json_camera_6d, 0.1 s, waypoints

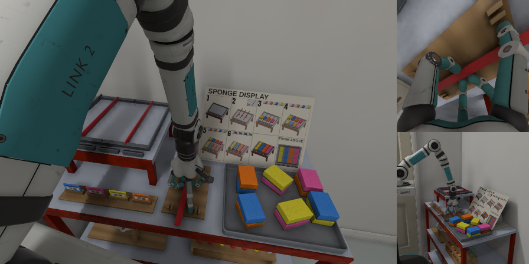R -42 189 692, -5 78 62, -99 -13 9, 22, tips 0 -20 133, 93 -30 143, 11 15 132, -11 15 132, -94 -31 143. Base. Camera 596, 5 -78 -62
{"arm": {"position": [-0.042, 0.189, 0.692], "rotation": [-0.147, 0.609, -0.779, -0.988, -0.127, 0.087], "gripper": 0.022, "thumb": [0.000, -0.020, 0.133], "index": [0.093, -0.030, 0.143], "middle": [0.011, 0.015, 0.132], "ring": [-0.011, 0.015, 0.132], "little": [-0.094, -0.031, 0.143]}, "base": [0.000, 0.000, 0.000]}

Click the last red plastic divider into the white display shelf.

{"arm": {"position": [-0.041, 0.191, 0.694], "rotation": [-0.151, 0.611, -0.777, -0.987, -0.143, 0.080], "gripper": 0.022, "thumb": [0.000, -0.018, 0.133], "index": [0.092, -0.030, 0.144], "middle": [0.011, 0.015, 0.132], "ring": [-0.011, 0.015, 0.132], "little": [-0.092, -0.031, 0.143]}, "base": [0.000, 0.000, 0.000]}
